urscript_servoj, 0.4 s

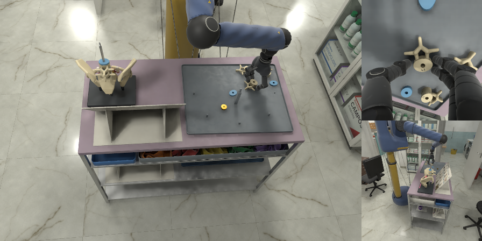R joints 73 41 -106 110 -69 -21 -9, 602 -197 898, 0 0 -100, -97 24 0, 50, tips 0 -37 177, 15 35 178, -15 35 178. Torso joints 946. Base. Camera 1013 -1221 2159, -34 38 -86, 67 74 6
servoj([1.2790, 0.7187, -1.8520, 1.9280, -1.1982, -0.3716, -0.1554])
rq_move(171)
set_thumb([0.000, -0.037, 0.177])
set_index([0.015, 0.035, 0.178])
set_middle([-0.015, 0.035, 0.178])
set_torso([0.946])
set_base([0.000, 0.000, 0.0000])

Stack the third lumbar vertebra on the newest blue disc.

servoj([1.2876, 0.7193, -1.8640, 1.9313, -1.1879, -0.3710, -0.1544])
rq_move(186)
set_thumb([0.000, -0.032, 0.177])
set_index([0.015, 0.030, 0.178])
set_middle([-0.015, 0.030, 0.178])
set_torso([0.945])
set_base([0.000, 0.000, -0.0002])
